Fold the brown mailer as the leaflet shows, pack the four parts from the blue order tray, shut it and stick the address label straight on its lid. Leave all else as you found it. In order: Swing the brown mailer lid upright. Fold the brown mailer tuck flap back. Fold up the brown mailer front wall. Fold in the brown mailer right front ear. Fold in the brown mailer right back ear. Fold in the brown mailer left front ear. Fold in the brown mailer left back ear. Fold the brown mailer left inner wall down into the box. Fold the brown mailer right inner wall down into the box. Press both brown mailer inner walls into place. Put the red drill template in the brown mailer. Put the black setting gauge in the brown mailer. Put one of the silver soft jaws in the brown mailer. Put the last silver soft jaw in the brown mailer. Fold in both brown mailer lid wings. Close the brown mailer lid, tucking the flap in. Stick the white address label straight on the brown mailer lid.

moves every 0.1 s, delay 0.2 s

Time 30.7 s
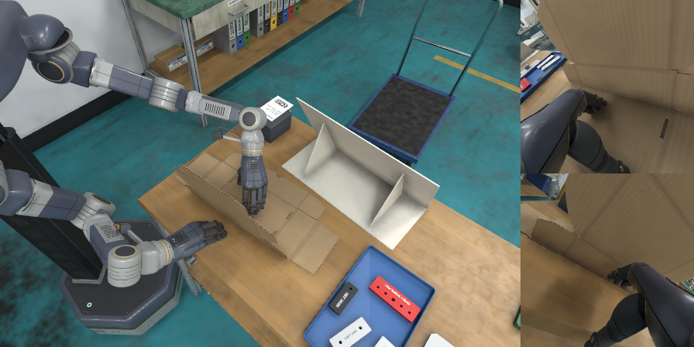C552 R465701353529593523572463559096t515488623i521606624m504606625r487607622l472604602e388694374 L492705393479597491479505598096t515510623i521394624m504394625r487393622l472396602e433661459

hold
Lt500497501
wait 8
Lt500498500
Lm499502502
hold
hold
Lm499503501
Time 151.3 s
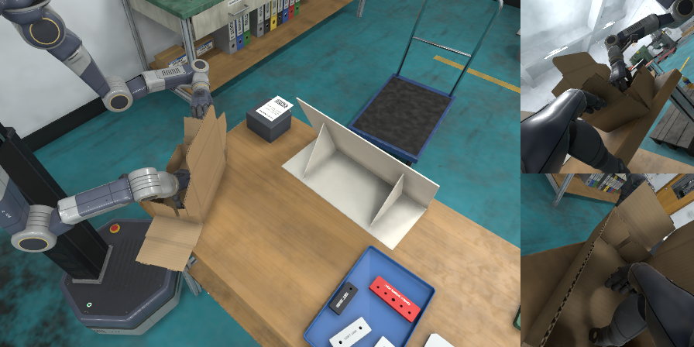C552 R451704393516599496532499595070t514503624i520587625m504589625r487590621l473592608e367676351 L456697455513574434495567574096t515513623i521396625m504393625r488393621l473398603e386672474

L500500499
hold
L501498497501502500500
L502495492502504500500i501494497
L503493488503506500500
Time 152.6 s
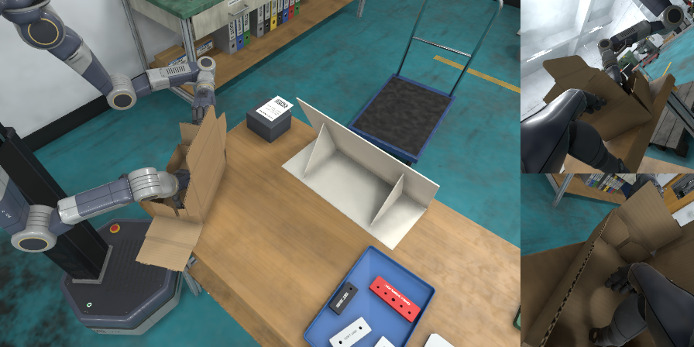C552 R451704393516599496532499595070t514503624i520587625m504589625r487590621l473592608e367676351 L457693451506577437503563578096t515513623i521393624m504393625r488393621l473398603e390670475

L502492489505506500500
L502492488505506499500i501495498
L502493488503506499500t500497501i500501500m500502500r500502500l499499500
L501495488502504500500t500492503i500505502m500503501
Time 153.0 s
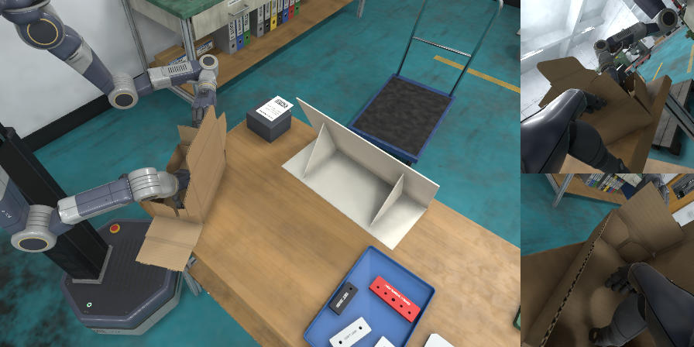C552 R451704393516599496532499595070t514503624i520587625m504589625r487590621l473592608e367676351 L457691447502581441510558581096t515513623i521394624m504393625r488393621l473398603e392669475

L500496488502503500500t500485504i500508503m500505501r500504500l500501501
L500497487t500476504i500512503m500508501
L500498486501502500500t500483502i500509502r500503500l500503501
L499499486502502500500t500487501i499507501m500505500l500502501
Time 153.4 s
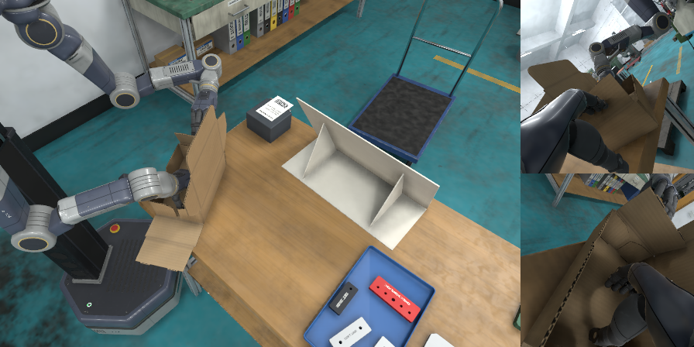C552 R451704393516599496532499595070t514503624i520587625m504589625r487590621l473592608e367676351 L457688443499582443514556581081t515498627i521404627m504399626r488397621l472398603e394669474

L499499486502502500500t500492500i499505500m500504500r500503500l500502501
L498500486502502500500t500491500i499504499m500504500r500503500
L498502486503502500500t501492500i500502499m500503500r500506500l500505502
L498503486505501499500t501481497i500506498m500506500l500504502
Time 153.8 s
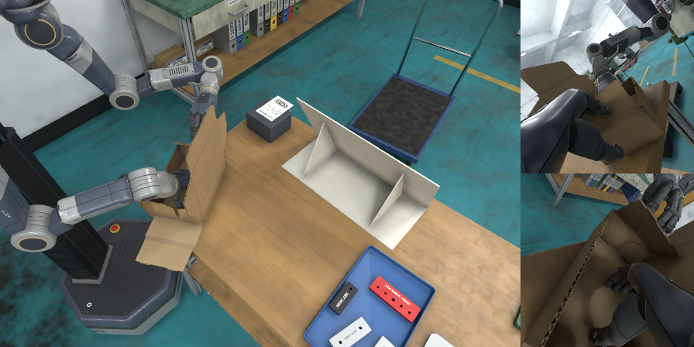C552 R451704393516599496532499595070t514503624i520587625m504589625r487590621l473592608e367676351 L457688437497583445517555582056t515483628i521418629m504405626r488400621l472400605e394669473

L498503485506501499500t501491498i500500498m500503499r500504500l500504502
L497504485507501499500t501483493i500510495m500514498r500505500l500504502
L497506486508501498500t501492495i500506496m500511498r500505500
L497506486508501498500t499506499i500499498m500506499r500505500l500504502
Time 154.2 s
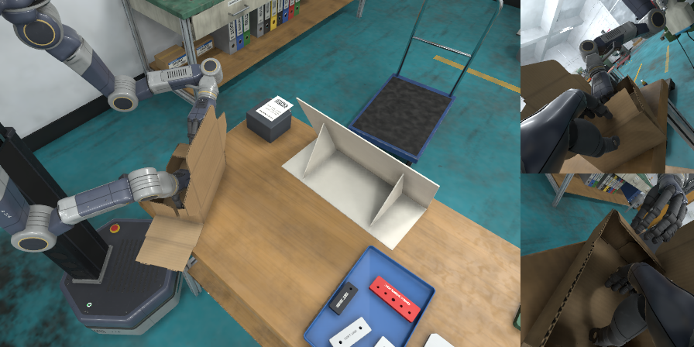C552 R451704393516599496532499595070t514503624i520587625m504589625r487590621l473592608e367676351 L456689432497587452520548585034t516467625i520425627m504412625r488406621l472405607e393670471

L497505488505500499500t499521502i500490500m500497501r500505500l500505501
L498505491502500500500t499523502i500487501m500495501r500505500l500504501
Lt499520500i501489500
Lt500510499i501493500
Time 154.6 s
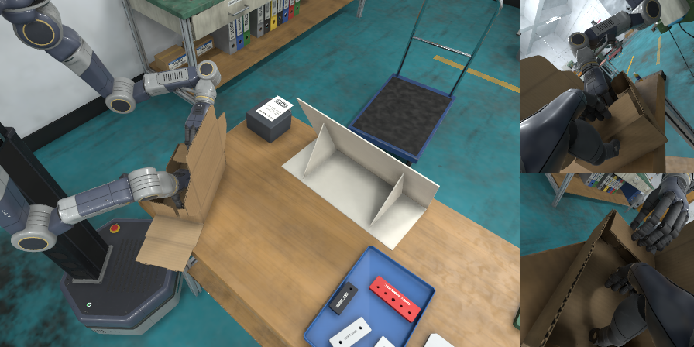C552 R451704393516599496532499595070t514503624i520587625m504589625r487590621l473592608e367676351 L455690429498591458521541589051t515483625i520418625m504416625r488413621l472412609e392670470

L499501500t500503500
L499503499504500500500t500494500i500502500m500501500r500502500l500503500
L500507498511501498500t500488500i500507500m500502500
L500510497516501497500t501480498i499512500m500505500r500504500l500504500
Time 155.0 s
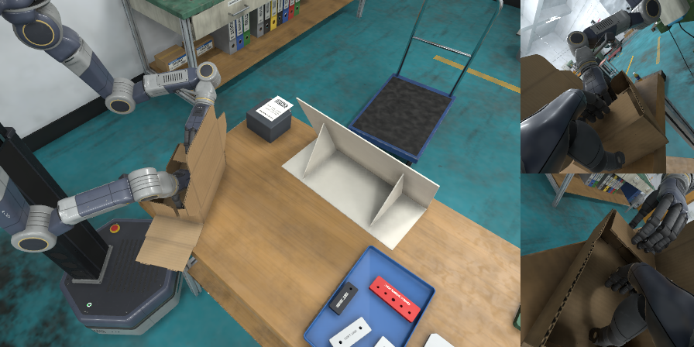C552 R451704393516599496532499595070t514504624i520587625m504589625r487590621l473592608e367676351 L455691428498592460521539590063t515492624i521412625m504414625r488415621l472413609e392670470

L500511497517501497500t502471494i499517498m500509499
L500512498516501497500t501482496i500512499r500506500l500505500
L499514498515500497500t501488498i500512499m500507500r500508500l500507500
L499515498512499498500t500490498i500511499m500506500r500509500l500509500
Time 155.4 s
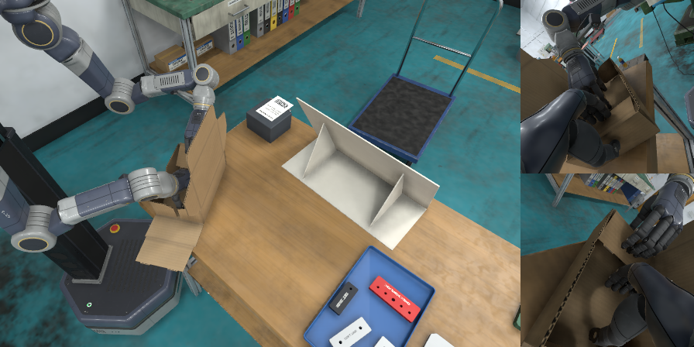C552 R451704393516599496532499595070t514503624i520587625m504589625r487590621l473592608e367676351 L456696429503599484524515596034t516472622i521423625m504422624r488419621l473417609e393670469

L499514500509500498500t501488498i500509499m500506500r500508500l500508500
L499510501506500499500t501485496i500508499m500506499r500506500l500506500
Lt501485496i500508499m500505499r500505500l500505500
L499503499t502485495i500509498m500505499r500504500l500504500
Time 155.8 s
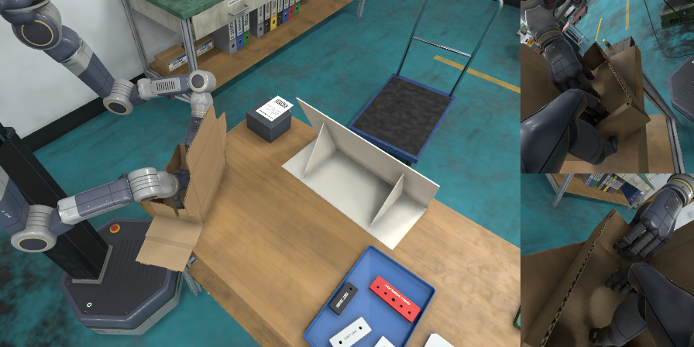C552 R451704393516599496532499595070t514503624i520587625m504589625r487590621l473592608e367676351 L456701430506600498523500597022t515467622i521432624m504430624r488430621l473428609e392671469

Lt502484495i500511498m500505500r500503500l500503500
Lt502482494i500512497r500503500l500503500
L500504500t502481493m500505499r500503499
L500505501t503478492i499513497m500506498r500503499l500502500
L500505502t503478492i499514497r500503499
L501506503t503477491i499515496m500507498l500501500
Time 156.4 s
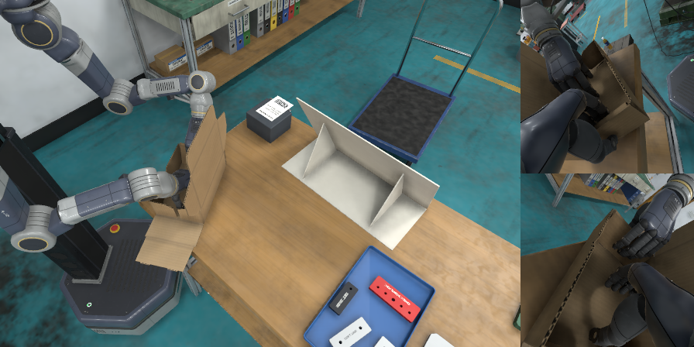C552 R451704393516599496532499595070t514504624i520587625m504589625r487590621l473592608e367676351 L456701430506600498523500597019t515467622i521433624m504432624r488433621l473433609e392671469

L501506503t503476491i500516496l500501500
hold
Rt501501500 Lt503475490i500517495m500509498r500504499
hold
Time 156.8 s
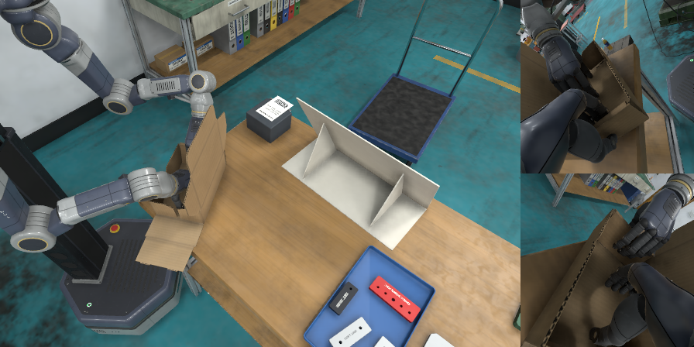C552 R451704393516599495532499595069t514504624i520588625m504589625r487590621l473592608e367676351 L456701431506600498524501597018t515465622i521432625m504432625r488433621l473434609e392670469

Lt503474488i499519494m500510497
hold
Lt503473487i500520494m501510496
hold
hold
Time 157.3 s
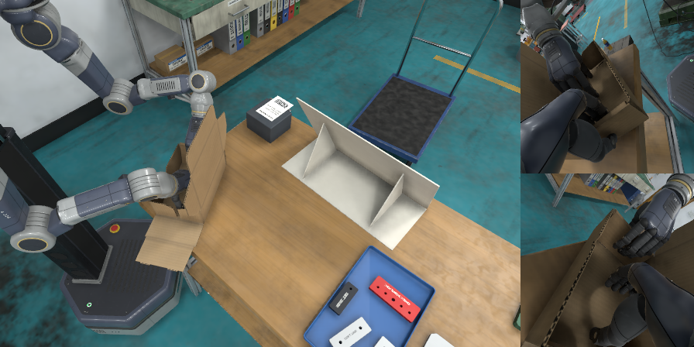C552 R451704393516599496532499595070t514504624i520588625m504589625r487590621l473592608e367676351 L456701431506600498524501597018t515465622i521432625m504432625r487433621l473434609e392670469

hold
hold
L500505499503500500500t501486495i499510497m500505498r500502499
L500505496505499499500t500501500i500501500m500501500r500501500
L500507496504499499500t500501500i500498500m500498500r500498500l500498500
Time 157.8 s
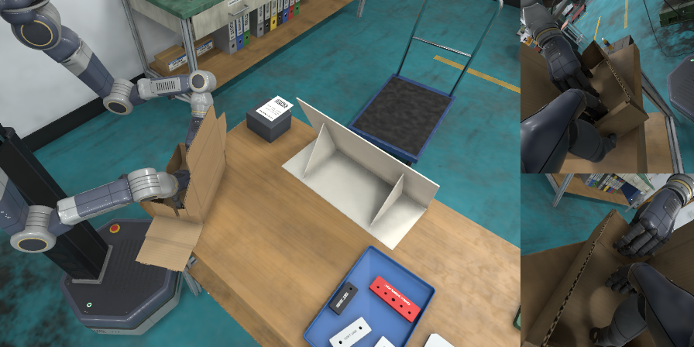C552 R451704393516599496532499595070t514504624i520588625m504589625r487590621l473592608e367676351 L456701431506600498523501597017t516465622i522432625m504432624r488433621l473434609e392670469

L500510497503500500500t500501500i500496501m500496501r500496500l500497500
L500509498503500500500m500497500l500497500
L500508499i499502500m500500501r500503500l499500500
L500505500499500500500t501486497i499510498m500505499l500501500
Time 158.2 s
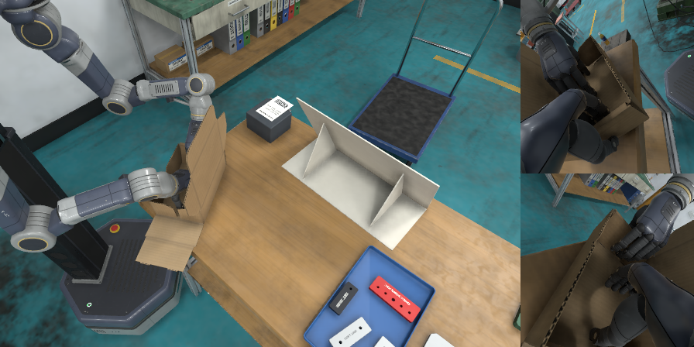C552 R451704393516599496532499595070t514504624i520587625m504589625r487590621l473592608e367676351 L456703430507600504523495597025t515470623i522429625m504430625r487431621l473432609e392671468

L500502501497500500500t503473490i499517495m500509498r500505500
L500502502496500501500t504466485i499520494m500511496
L500502503496500501500r501505499
L500501502495500501500m500509497r501505499l500501500
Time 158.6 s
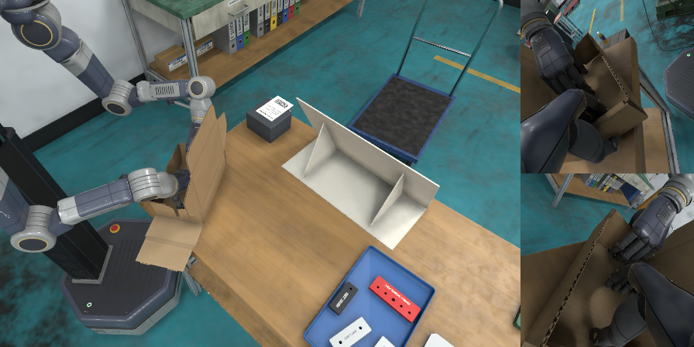C552 R451704393516599496532499595070t514504624i520588625m504589625r487590621l473592608e367676351 L456704430507600502523497597022t515468623i521431625m504431625r487433622l473433609e391671468

L499500500495500501500t504471487i500517495m500508498r500505499l500502500
L499499498495501501500l500503500
L499498498494501501500t503475488i500514495m500505499r500503499
L499499499494501502500t503474488i499515495m500506499l500503500
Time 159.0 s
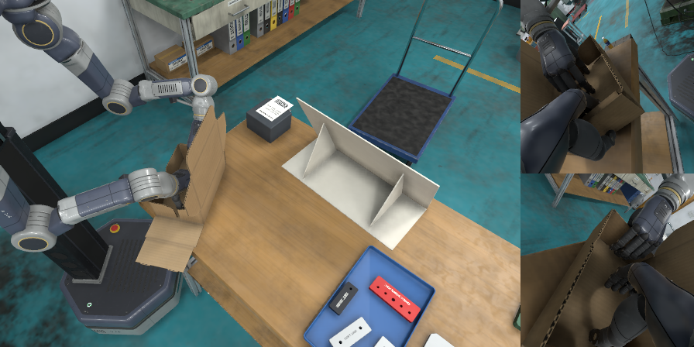C552 R451704393516599496532498595070t514502624i520586625m504589625r487590621l473592608e367676351 L456705431506600496523503597006t516459621i521439624m504438623r488438621l473434609e391671469

L499499499494501502500m500506498l500503500
L499499499495500501500i499516494m500507497
L500499499495500501500t503475487
L500499499l500502499
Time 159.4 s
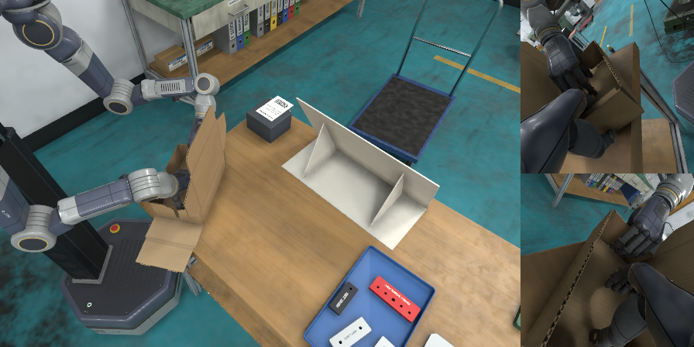C552 R451704393516599496532498595071t514502624i520586625m504589625r487590621l473592608e367676351 L456705432503599487524512596004t515458621i520440624m504439624r488438620l473437609e391671469

L500499499498500500500
hold
hold
hold
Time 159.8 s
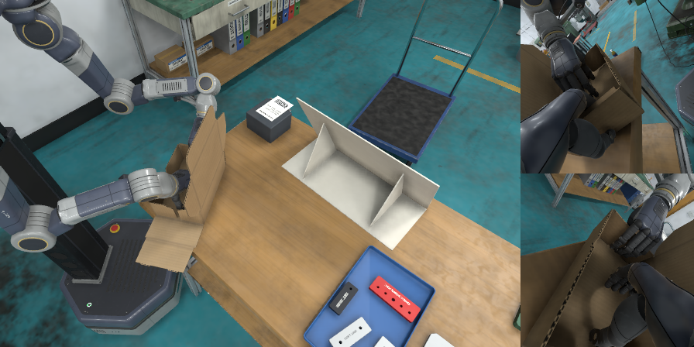C552 R451704393516599496532498595071t514503624i520586625m504589625r487590621l473592608e367676351 L456705432502599484524515596003t515458621i520440624m504439624r488438620l472437609e392671470

L500499498502499499500
L500500498504499499500
L500501498504500499500
L500501498505500499500
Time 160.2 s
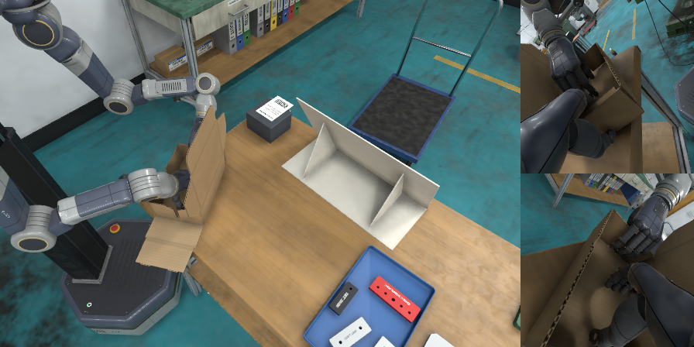C552 R451704393516599496532498595070t514503624i520586625m504589625r487590621l473592608e367676351 L456705432503599487524512596003t515458621i520440624m504439624r488438620l472438609e391671469

L500502498505499499500
L500503498504499499500t503476488m501508497l500501500
L500503498503499499500
hold
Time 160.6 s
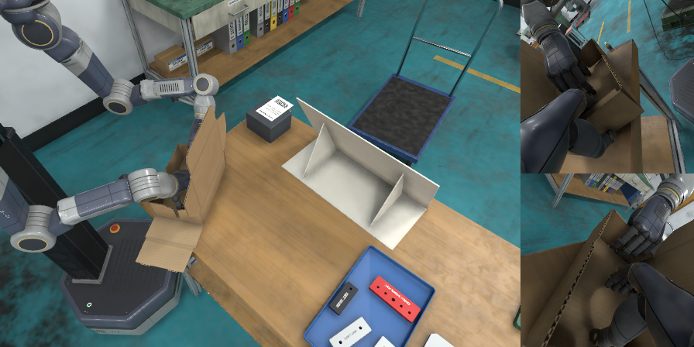C552 R451704393517599496532498595070t513503624i520587625m504589625r487590621l473592608e367676351 L456705432505600494524505597003t515458621i520440624m504439623r488438620l472438609e391671469

L500503499500500500500
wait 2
Lt501487495i500508497m500504498r500501500
L500502498t500501500i500501500m500501500r500501500
Lt500501500i500498500m500499500r500498500l500498500
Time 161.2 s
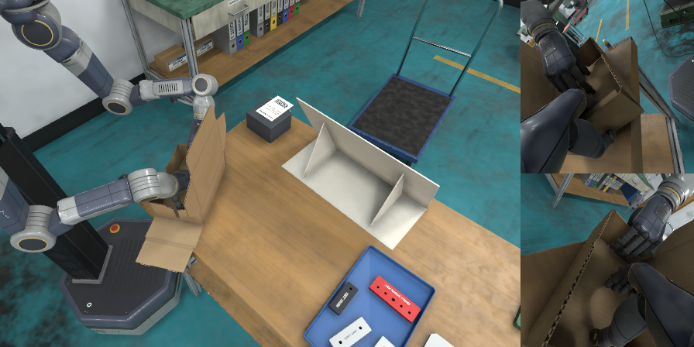C552 R451704393517599496532498595070t513503624i520587625m504589625r487590621l473592608e367676351 L456705432506600495524504597004t515458622i520440624m504439623r488439620l472438609e391671469

L500499497i500499500r500499500l500499500
L500487497t500500499i500498500m500498500r500497500l500497500e503498504
L500474498i500499500r500499500l500499500
L499468498t500511501i500490501m500490501r500490501l500490500
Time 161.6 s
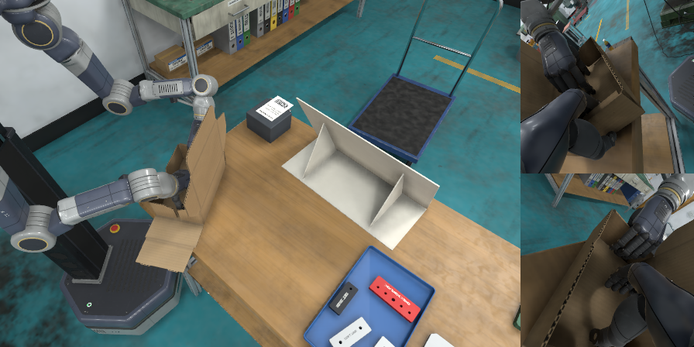C552 R451704393516599496532498595070t514503624i520587625m504589625r487590621l473592608e367676351 L457703431505600495523503597010t515463623i520438624m504438623r488437620l473437609e392671470

L499469498i500493501m500493501r500494501l500493500
L500470498t500522501i501486501m500486501r500488501l500487500
L499472499t500516501i501490500m500490501r500490500l500488500
L499483500t500510501
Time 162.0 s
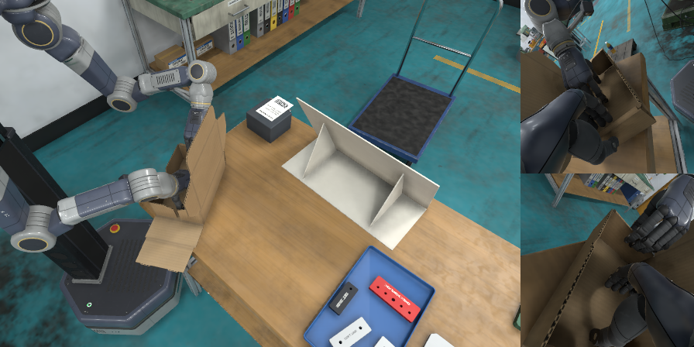C552 R451704393516599496532498595070t514503624i520587625m504589625r487590621l473592608e367676351 L456689430506600495523504597032t515475624i520429625m504429625r488429621l473428609e396669471

L500494500
Li500499500
hold
hold
